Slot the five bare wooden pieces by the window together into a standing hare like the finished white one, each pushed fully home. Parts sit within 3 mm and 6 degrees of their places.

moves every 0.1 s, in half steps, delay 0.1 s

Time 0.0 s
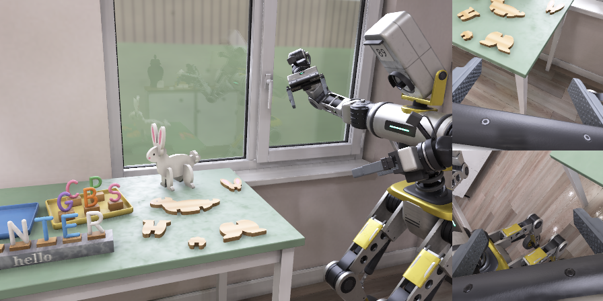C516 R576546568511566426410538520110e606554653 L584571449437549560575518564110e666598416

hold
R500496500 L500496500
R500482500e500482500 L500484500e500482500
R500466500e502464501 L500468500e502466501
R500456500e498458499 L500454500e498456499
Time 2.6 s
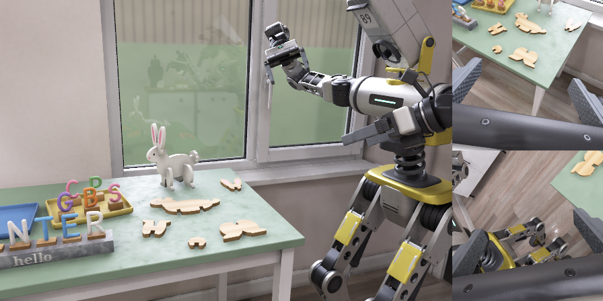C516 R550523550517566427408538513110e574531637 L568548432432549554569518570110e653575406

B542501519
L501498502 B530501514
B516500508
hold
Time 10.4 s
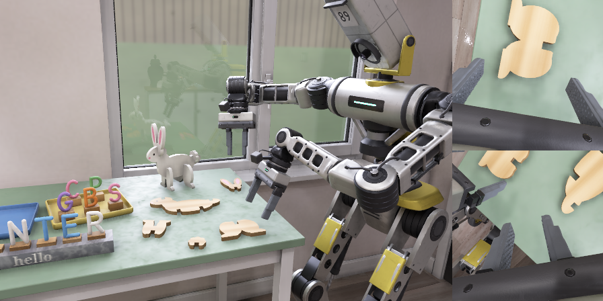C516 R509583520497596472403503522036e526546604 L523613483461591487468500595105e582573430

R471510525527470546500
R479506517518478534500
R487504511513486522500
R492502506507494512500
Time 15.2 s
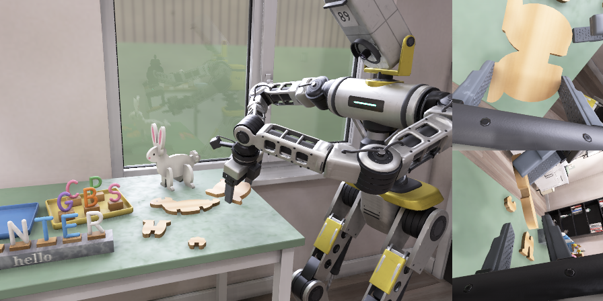C516 R506596501465526410475405482036e536548613 L510598480493590543562471573081e578560426

R500500500
hold
hold
R493500486500502500500
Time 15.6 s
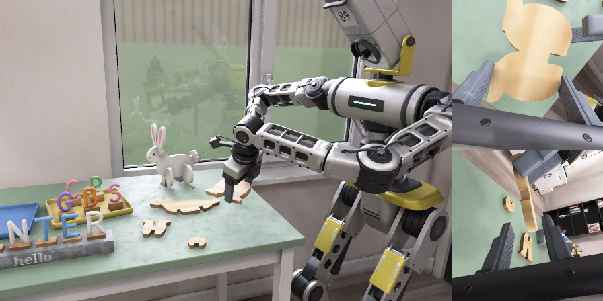C516 R505596500464526410475405482036e536549613 L510598480493590543562471573081e578560426

R486504465500504500500
R481510454
R482512452
R485510463
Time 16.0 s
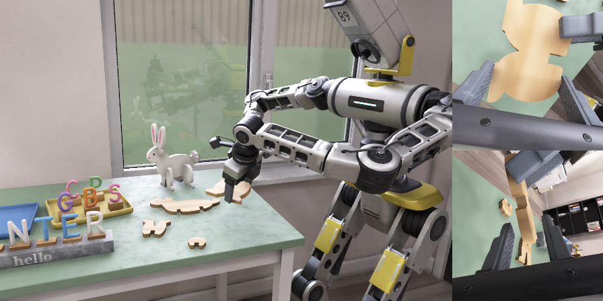C516 R502597492463526411475405483036e532554608 L510598480493590543562471573081e578560426

R490506477
L500500500
R499500498
R500500500500502500464
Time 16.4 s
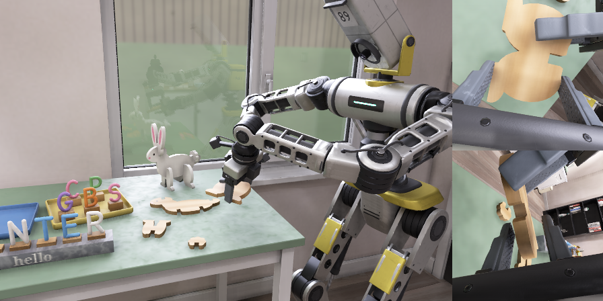C516 R500598487463526411475405483036e529558603 L510598480493590543562471573081e578560426

hold
hold
hold
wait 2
L500500500500500500514
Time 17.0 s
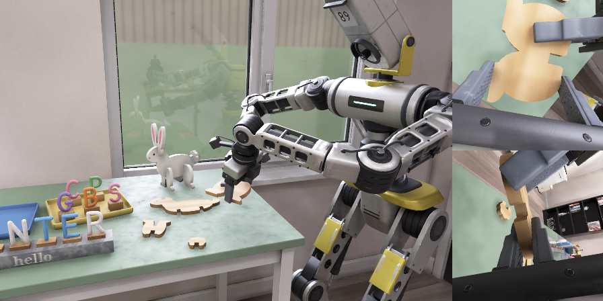C516 R500599488462526411475405483012e529558603 L510598480493590543562471573081e578560426

L500500500500500500513
hold
hold
L501498498500496500500
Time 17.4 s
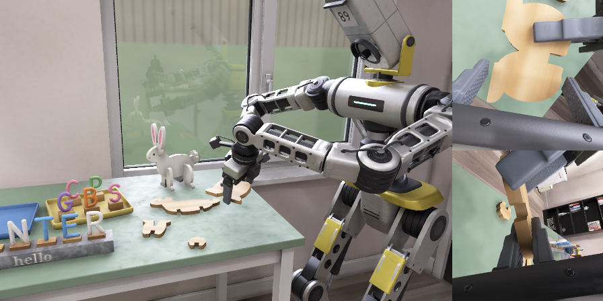C516 R500598487462526411475405483012e529558603 L510598480493590543562471573094e578560426

L499486489498486499500
R499500502501502498500 L495474478494470498500
R498504506499510489500 L492466469490448497500
R499508512496520476500 L489466462490428497481
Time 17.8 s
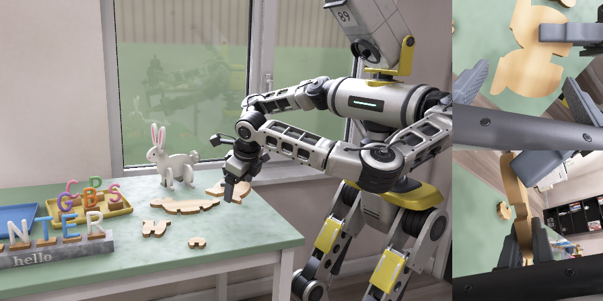C516 R500599488462526411474405483012e529558603 L510595478489591540553472580094e579559424

R499514518496532462500 L488466458492416498500e512490478
R500520525497544450500 L489468456496412499467
R500526531496552443500 L489466454502412501500
R503528534497556441500 L490464452504416501480
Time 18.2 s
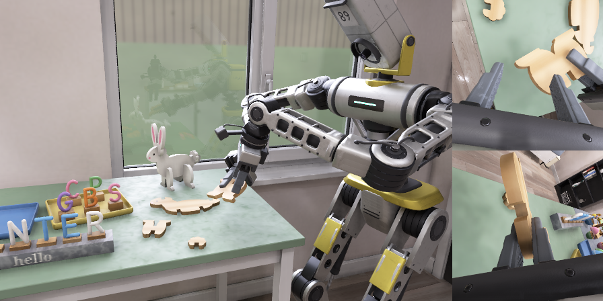C516 R500601492450536421446416495012e528557603 L507587469471593522497476597056e581556419

R505526535499560440500 L493468455504428499500
R509526536501562440500 L496476462506444502500
R511524536500562444500 L497484472504460501500
R513520537500564446500 L501492482502476501500
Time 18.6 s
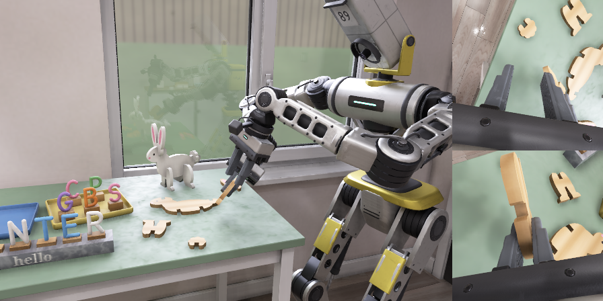C516 R501608499442561446419448528012e526559599 L506580459462592506447473580036e582553416

R517516538500566446500 L500496494502490501500
R519512536499568448500 L501500498
R520506534498568452500
R520502532499564458500e488496482
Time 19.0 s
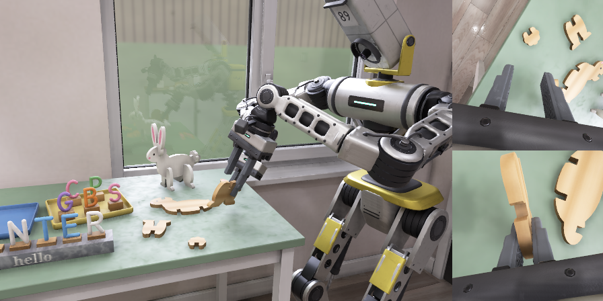C516 R505611508452584473429481568012e523561594 L505579457461592503438471573036e582553416

R518502527497554466500
R513504520496544474500
R509510513498528483500
R507510506498514491500
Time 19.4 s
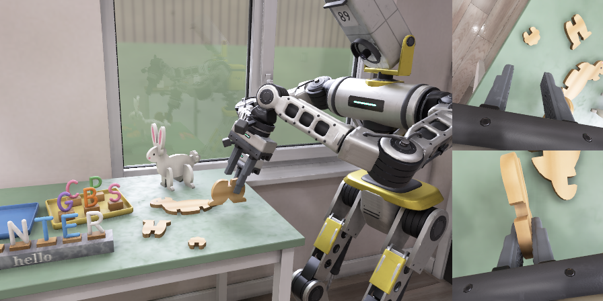C516 R509612514468594488461498592012e522560592 L506579457461592503438472573036e582553416

hold
R500502500500502500500
hold
hold
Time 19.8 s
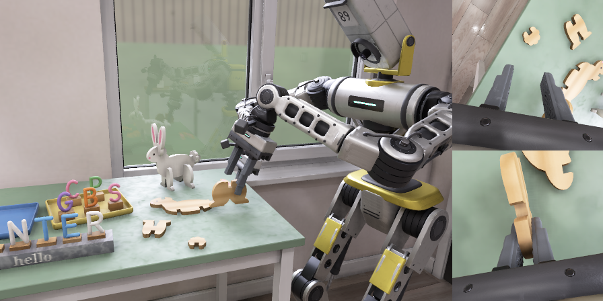C516 R510614515471595490468500595012e522561592 L506579457461592503438472573036e582553416

R500506500
R501514498501500502500
R501518498
R500518500
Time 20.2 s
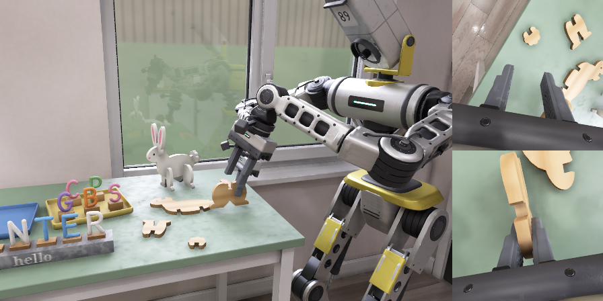C516 R510615514471595490468500595012e522562592 L506579457461592503438472573036e582553416

R502514501
R500508500
R500506500
hold
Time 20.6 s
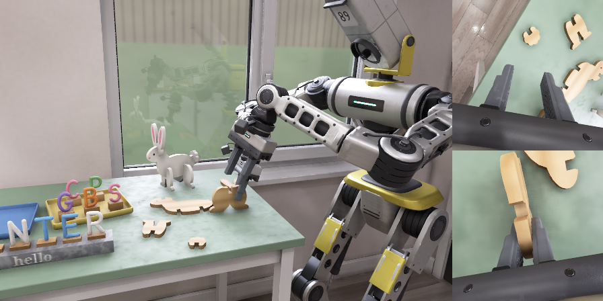C516 R510618514470595491468499595012e522563592 L506579457461592503438472573036e582553416

hold
R500502500500500500516
hold
hold
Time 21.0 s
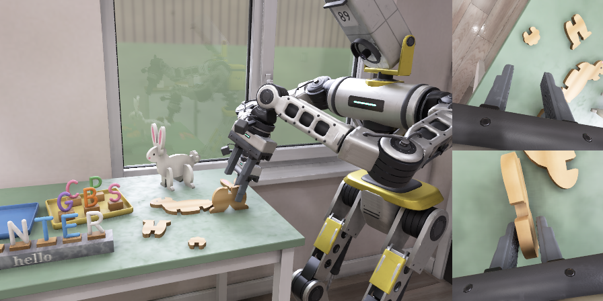C516 R510619514471595491468499595028e522563592 L506579457461592503438472573036e582553416

hold
R502496501
R506478502
R509458504
R509444506499500498500
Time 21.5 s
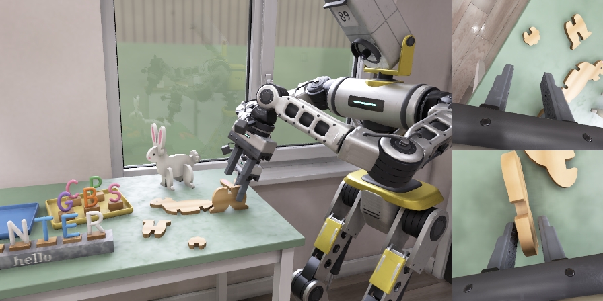C516 R511617515471595491468499595028e522562592 L506579457461592503438472573036e582553416

R500440508498500493520
R469456506493500488500
R438480500488502482527
R409500484489506480500
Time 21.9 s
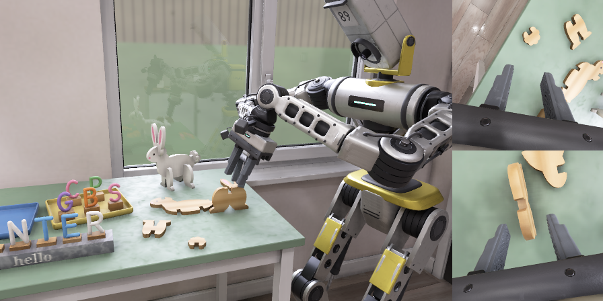C516 R511606516474596489467502595048e522557595 L506579457461592503438472573036e582553416

R391508467491510485520
R388510448495514495500
R391508434501516504519
R398508424505518512500
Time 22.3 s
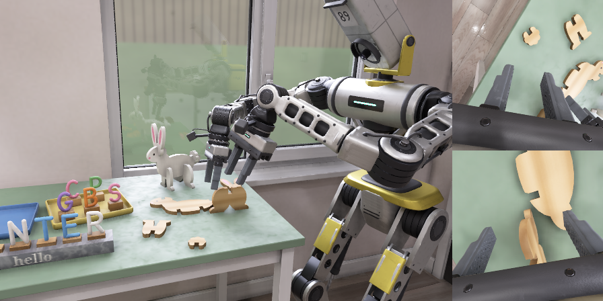C516 R486606509485597483476513596086e518558587 L506579457461592503438472573036e582553416

R404508417506520516500
R413510413508520519500
R421514415511518521500
R433514424511516521500
